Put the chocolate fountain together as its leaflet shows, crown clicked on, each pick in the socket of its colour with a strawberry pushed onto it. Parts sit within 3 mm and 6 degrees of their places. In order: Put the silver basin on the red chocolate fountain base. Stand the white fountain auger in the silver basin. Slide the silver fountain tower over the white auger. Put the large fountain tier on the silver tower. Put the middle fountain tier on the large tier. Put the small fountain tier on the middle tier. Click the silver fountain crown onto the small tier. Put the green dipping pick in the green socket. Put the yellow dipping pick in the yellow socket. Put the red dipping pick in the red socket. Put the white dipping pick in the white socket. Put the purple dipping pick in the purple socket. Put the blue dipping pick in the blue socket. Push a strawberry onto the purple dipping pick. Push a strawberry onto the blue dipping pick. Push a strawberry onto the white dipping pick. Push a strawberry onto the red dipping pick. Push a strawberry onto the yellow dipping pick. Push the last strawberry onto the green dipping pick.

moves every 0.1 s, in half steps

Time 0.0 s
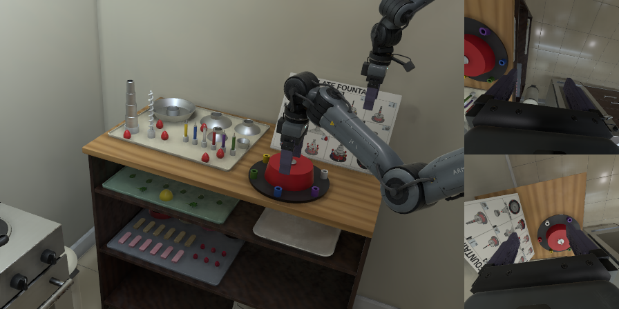C528 R613639597500600500462500407094e673525603 L545658527500600500462500407094e596627457

hold
L498500500
L493502494500500502500
L486506488499502504500
L476512482500504508500
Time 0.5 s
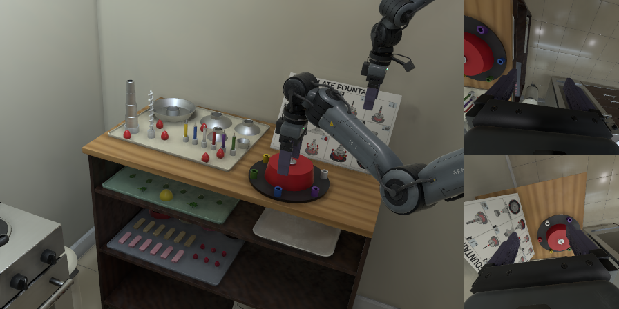C528 R613639598500600500462500407094e673525603 L544658526499600500462499407094e595627456

L467514476500504510500
L456516469499504514500
L448518461498506518500
L441520453497510520500
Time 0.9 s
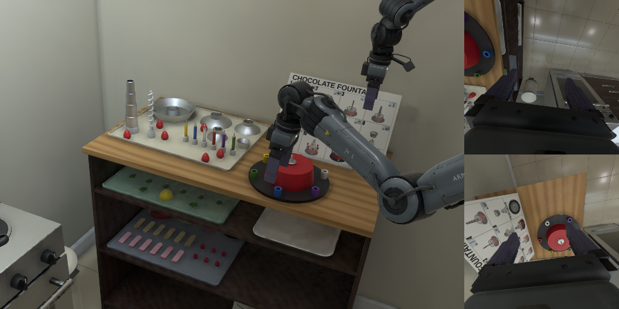C528 R613639598500600500462500407094e673525603 L534662519488599499459494409094e593630450

L435520445497512522500
L430518440496512524500
L428518433496514526500
L425516428495518530500
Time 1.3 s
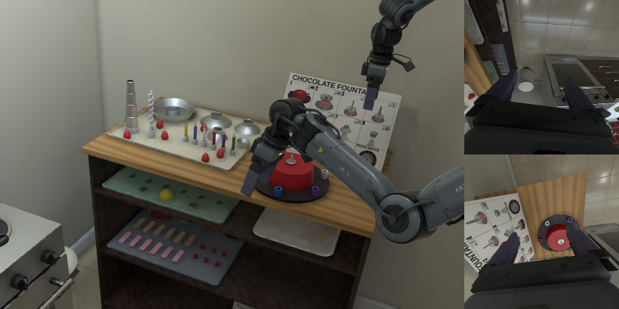C528 R613639598500600500462500407094e673525603 L519666506471596498452484414094e590633437

L424512424492522531500
L427508420491524531500
L431502418489526530500e487504408
L438498417487530530500e487498402
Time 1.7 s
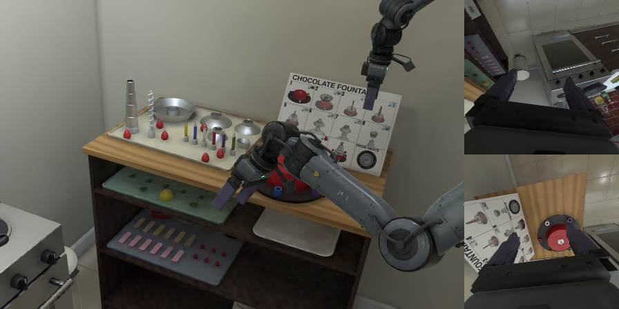C528 R613639598500600500462500407094e673525603 L504668491452587499444468423094e587635419

L442494416485534529500e492492399
L451492420485538527500e496488398
L463490423484540525500e498480397
L473490424480542522500e501472395
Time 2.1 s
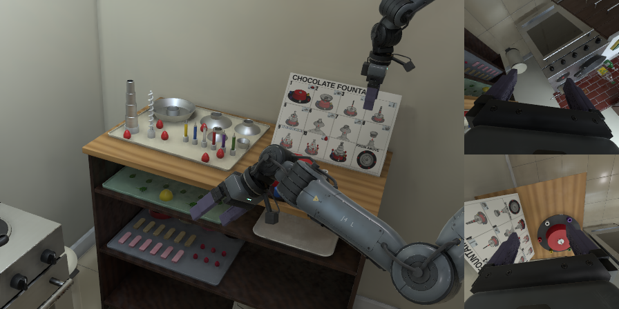C528 R613639598500600500462500407094e673525603 L492666471433574506434445449094e585632397

L483492424479542520500e503464396
L491496418478540515500e504458398
L497500409477536511500e506450401
L503502404476534506500e507440405
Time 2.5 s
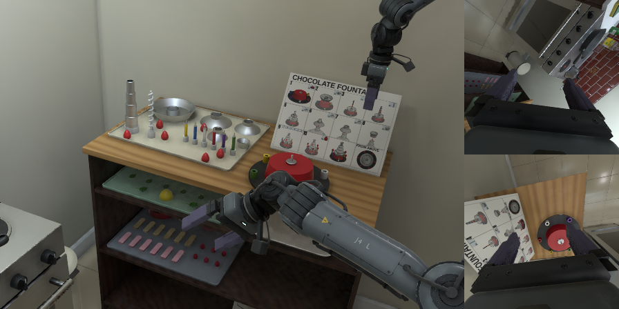C528 R613639597500600500462500407094e673525603 L489665452427567516431430480094e586623374

L509502401475532502500e509432412
L514502399473530500500e510426416
L523502398474528498500e513422423
L530500400473528493500e515418430
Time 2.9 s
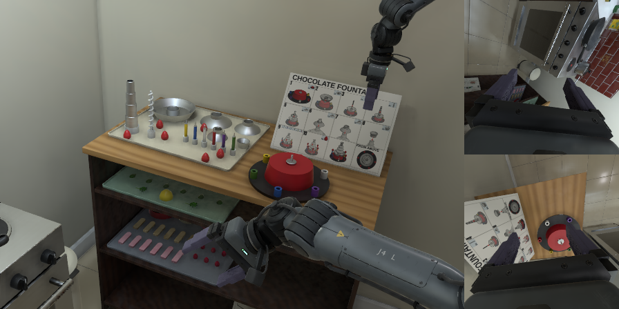C528 R613639597500600500462500407094e673525603 L493666430431570518431429511094e588607356

L536498402474528490500e515414440
L540494403474526488500e515410446
L544492402475524486500
L548490405476522482500
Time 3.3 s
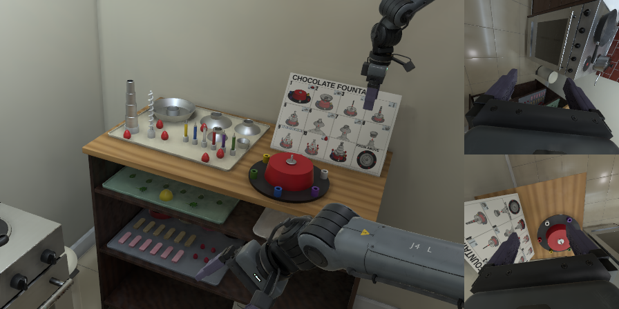C528 R613639597500600500462500407094e673525603 L500665411440578517430438536094e592587343

L551488407476520480500
L554484412478518480500
L555480417478516480500
L554476421478512480500
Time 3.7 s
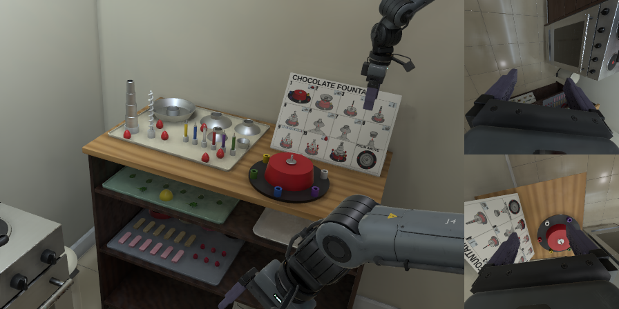C528 R613639597500600500462500407094e673525603 L514661389455589509429459558094e596567338

L553474424480510479500
L552474430482508479500
L549472436484508482500
L547472441484506482500
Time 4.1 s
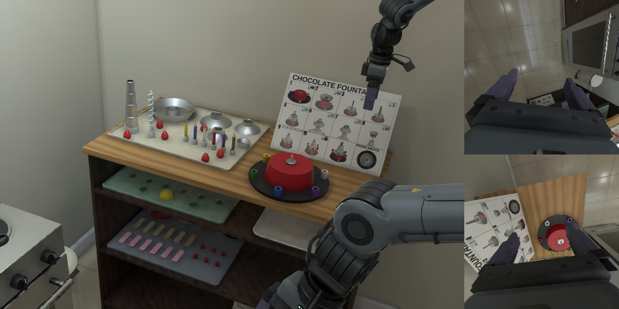C528 R613639598500600500462500407094e673525603 L525655373469595499429478567094e599551337

L541472448485504484500e508448508
L538474456487502485500e506450510
L534476463489502487500
L528478470492502490500
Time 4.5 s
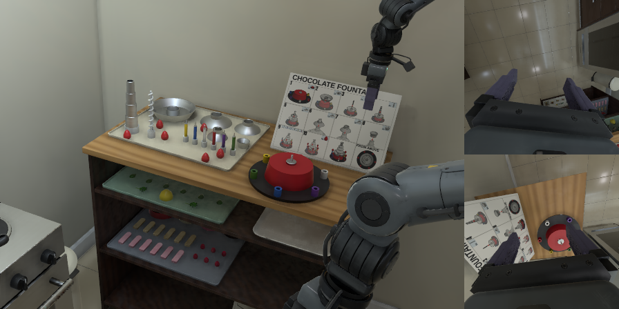C528 R613639597500600500462500407094e673525603 L534649363480597490429493570094e601540339

L523482475494502490500
L517486480494500492500
L512490486
L508494494499500498500
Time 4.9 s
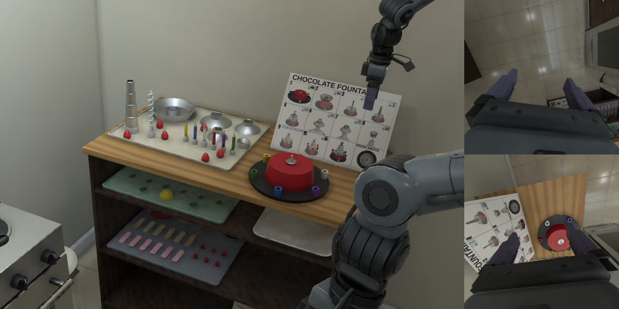C528 R613639598500600500462500407094e673525603 L538646358485598486429499571094e602536340

hold
hold
hold
R497500495500496502500
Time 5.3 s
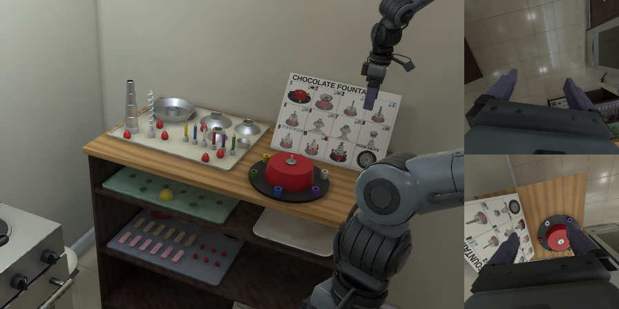C528 R613639597500600500463500407094e673525603 L538646358485598486429500571094e602535340

R495500488499492506500
R492500482496486509500
R491502477495482511500
R489502470495478513500
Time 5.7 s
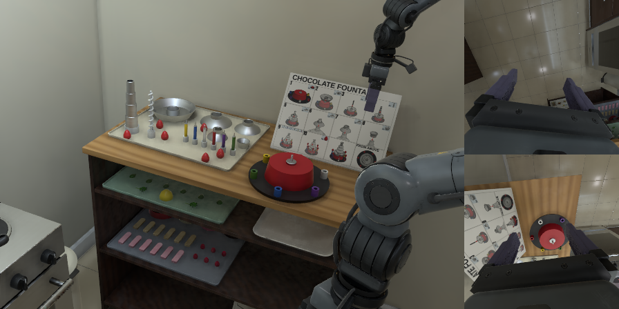C528 R611639593493600497474495404094e676526604 L538646358485598486429500571094e602535340

R486502466494474517500
R486502464493474519500
R489504462493474519500
R487506462493472519500
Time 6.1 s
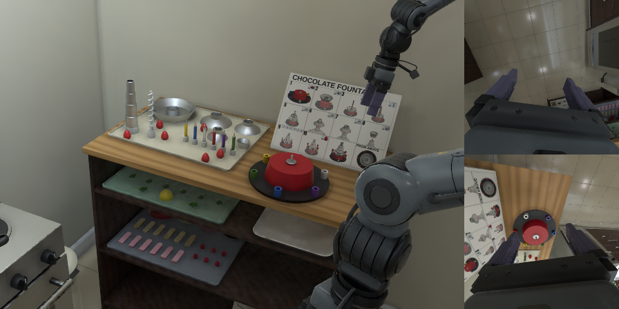C528 R608640585481598489495488401094e682530606 L538646358485598486429500571094e602535340

R487506462494472517500
R487506462494472517500
R485504461491472518500
R487502462491472518500
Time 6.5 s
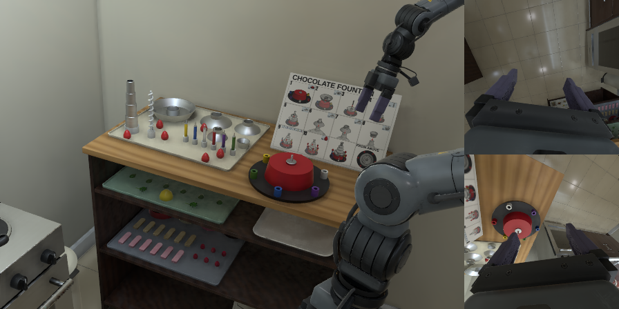C528 R605641577471593479519484403094e686536608 L538646358485598486429500571094e602535340

R487502462493474519500
R489502462494474517500
R489502462492472517500
R489500462491472518500
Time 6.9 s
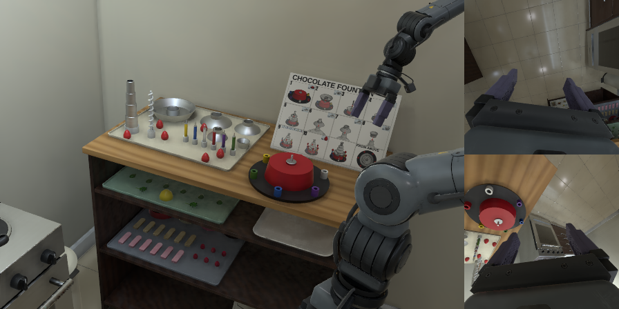C528 R602641568464587467541483410094e689541609 L538646358485598486429500571094e602535340

R489502462493472519500
R488502458493472519500
R486500457493474519500
R489500460494474517500
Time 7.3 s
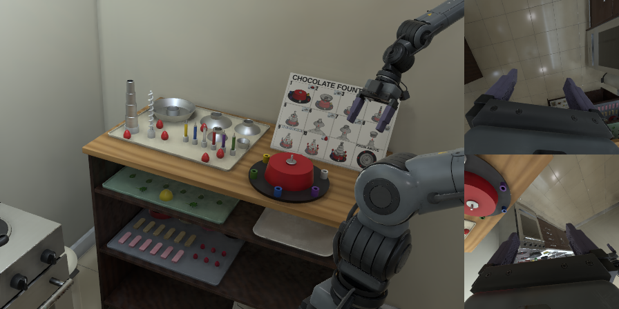C528 R599642559460580455561486422094e688544610 L538646358485598485429500571094e602535340

R491500463492472517500
R489500462491472518500
R489502462493472519500
R491502461493472519500
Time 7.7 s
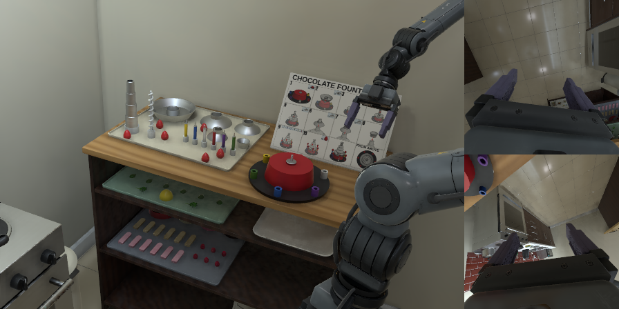C528 R597642552461573444576491435094e683545611 L538646358485598485429500571094e602535340

R492500463494474517500
R493498468494478515500
R492500473495482513500
R495500480496486509500
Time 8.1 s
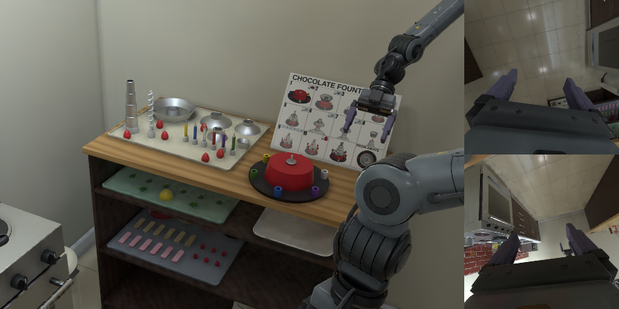C528 R595642544464566434587499451094e676546611 L538646358485598485429500571094e602535340

R497498487497490505500
R499500494499494504500
hold
R500500500
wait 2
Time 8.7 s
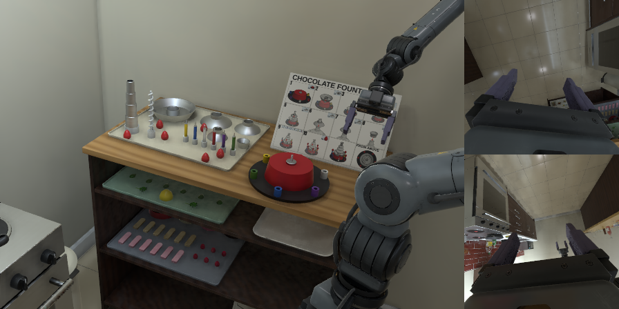C528 R595642543465564432589500454094e674546611 L538646358485598486429500571094e602535340

B501501497
B503503492
B505506486
B507509481
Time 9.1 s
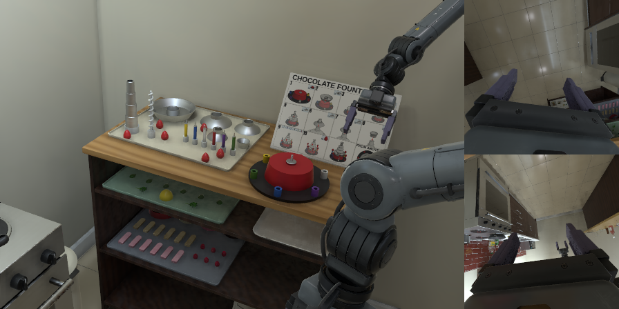C528 R595642544463564433588500452094e676546610 L533646361485598486432500573094e598535341

B508511475
B510513470
B513515464
B515517459
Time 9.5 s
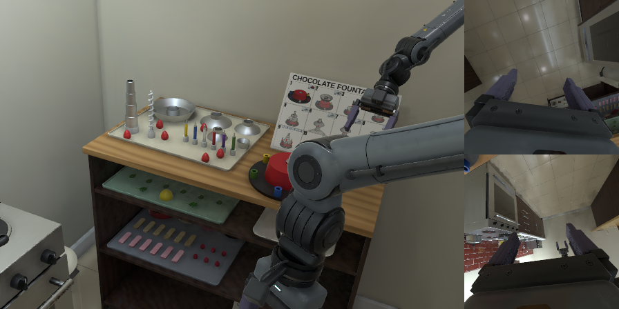C528 R596642547456564437582500443094e683546605 L516646371484598488439500579094e580535344

B516519454
B518521450
B520523446
B521524441
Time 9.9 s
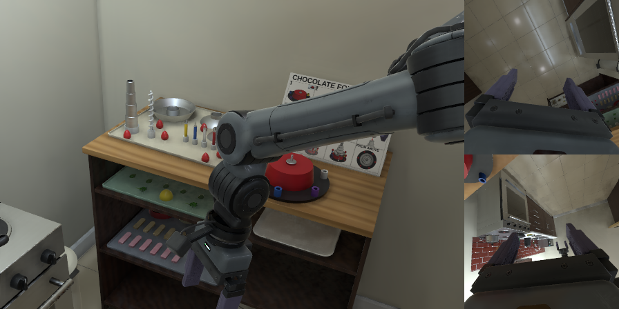C528 R598642551447564445572500431094e693546595 L491646391482598490452500588094e552535353

B522526437
B524527434
B526528430
B527530427
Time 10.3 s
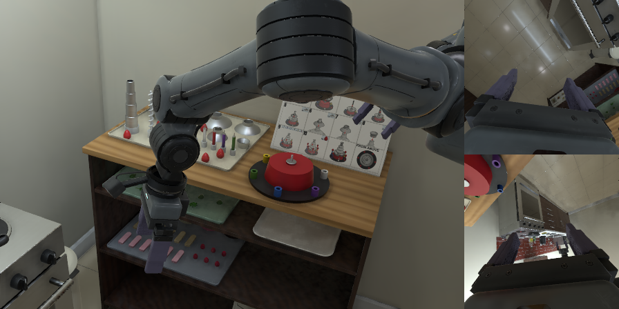C528 R602642557436564457556500417094e704546581 L464646422480598494472500596094e517535373

B527531424
B528532422
B530532420
B531533418
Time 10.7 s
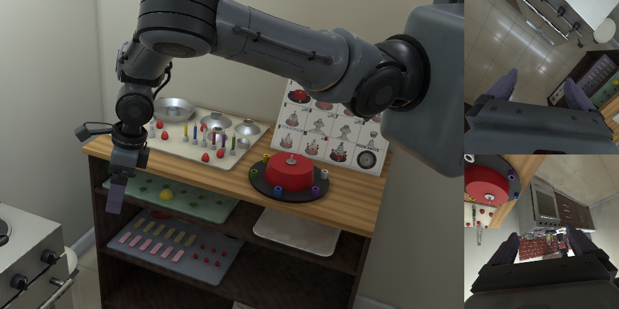C528 R608642561429564471538500407094e712546561 L444646459480598498493500600094e481535403

B531534417
B531534416
B531534415
B531534415
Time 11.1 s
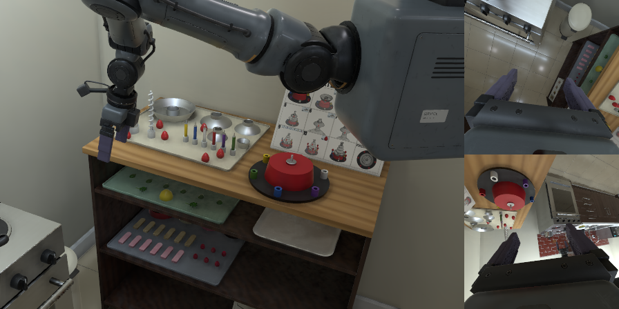C528 R616642566424564493509500400094e716546539 L430646515480598504522500598094e452535445

B531534416
B531534416
B531534417
B530533419
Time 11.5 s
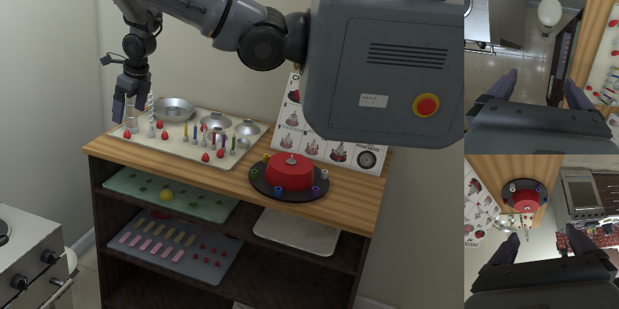C528 R624642568424564513484500401094e714546516 L431646566482598509546500589094e435535493

B529532420
B528531422
B527531425
B526530428
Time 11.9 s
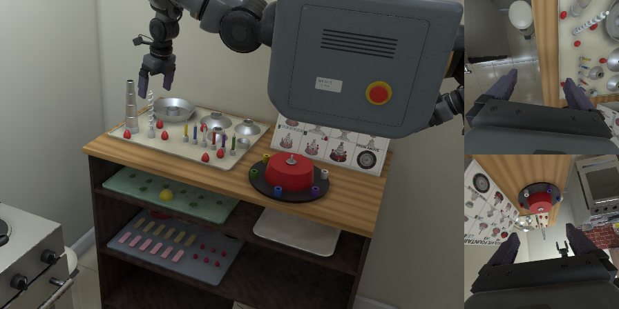C528 R632642567430564530461500408094e707546495 L444646611484598513565500576094e431535540

B525528431
B524527434
B523526438
B521524442
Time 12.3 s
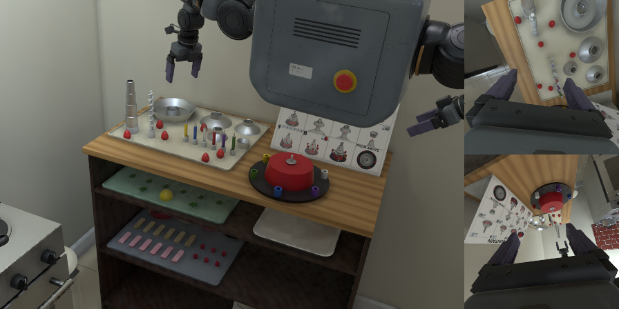C528 R638642566437564544443500418094e697546480 L463646646487598516579500561094e436535580

B519522446
B518520451
B516518456
B514517461
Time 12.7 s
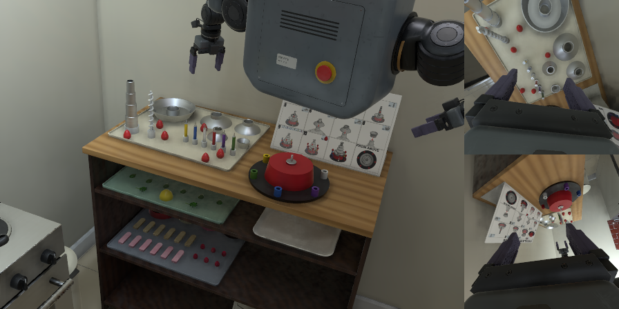C528 R643642564444564552432501427094e688546470 L481646668490598518587500549094e445535609

B512515465
B510512471
B508510476
B506508482
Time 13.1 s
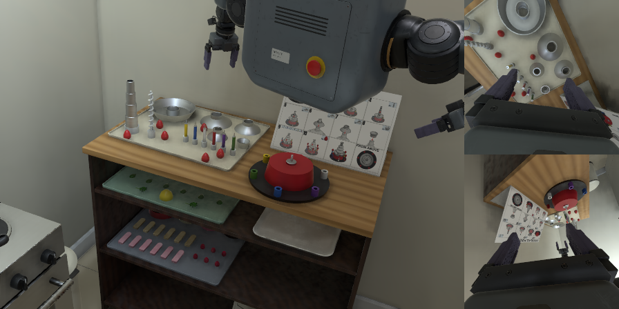C528 R646642562449564557426500433094e682546464 L493646680492598519591500541094e453535625

B504505488
B502503493
hold
hold
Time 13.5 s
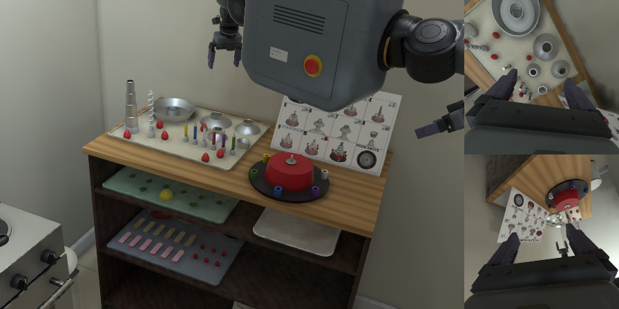C528 R646642562450564558425500434094e680546463 L495646683492598519592500540094e455535630

hold
hold
hold
hold
R500508500e500508500 L500508500e500508500
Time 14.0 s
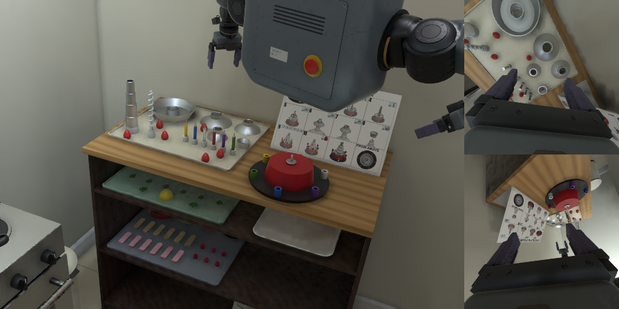C528 R646642562450564558425500434094e680546463 L495646683492598519592500540094e455535630

R500522500e500522500 L500522500e500522500
R500538500e500536500 L500538500e500538500
R500548500e501546502 L500548500e500546502
R500550500e503546505 L500550500e500548502
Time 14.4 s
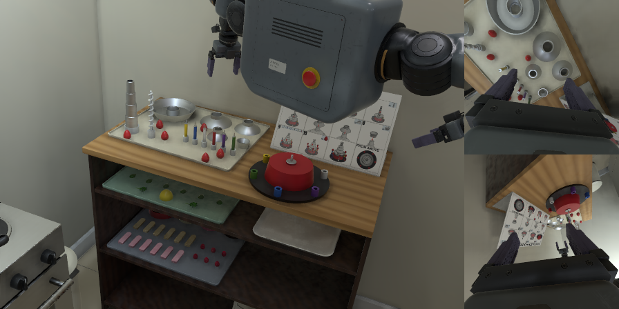C528 R646651562450564558425500434094e680553464 L495655683492598519592500540094e455543630

R500548500e501542504 L500548500e500546502
R500544500e500542500 L500544500e500544500
R500540500e499544498 L500542500e500542500
R500536500e499540496 L500536500e500538498
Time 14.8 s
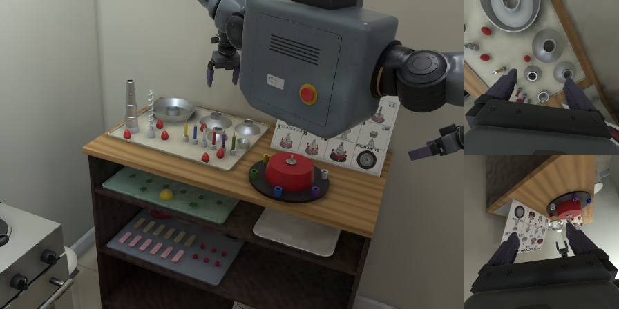C528 R646661562450564558425500434094e680563464 L495665683492598519592500540094e455553630

R500526500e496534493 L500526500e501530496
Re498518493
hold
hold
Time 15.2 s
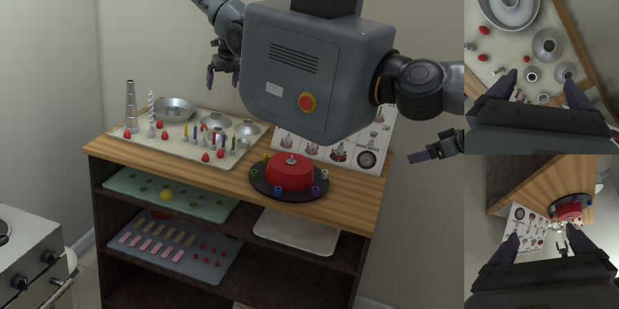C528 R646663562450564558425500434094e680567463 L495667683492598519592500540094e455556629

hold
hold
L490504506500500500489
L480506516
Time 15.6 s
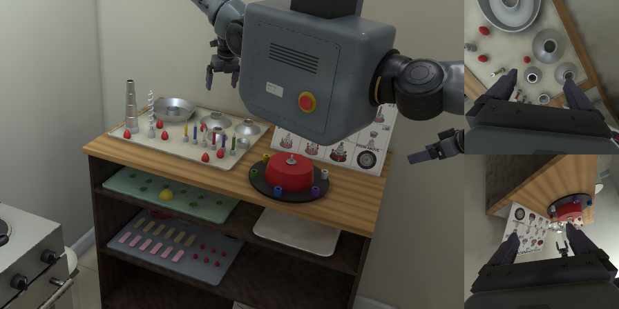C528 R646663562450564558425500434094e680567463 L494667684492598519592500540094e455556630

L465510525
L454514530498500500500
L440518537
L430522543
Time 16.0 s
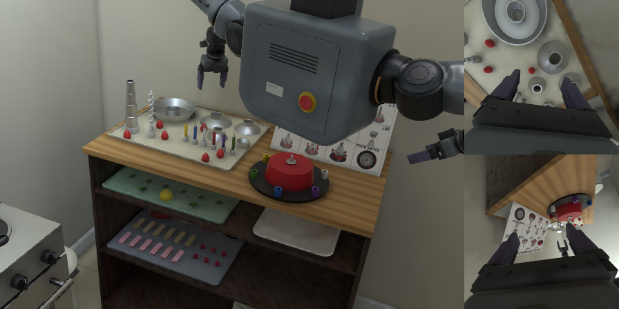C528 R646663562450564558425500434094e680567463 L482671691492598518592500540083e455557629

L426524544498502500500
L424522543
L425520546
L427520548500500500500
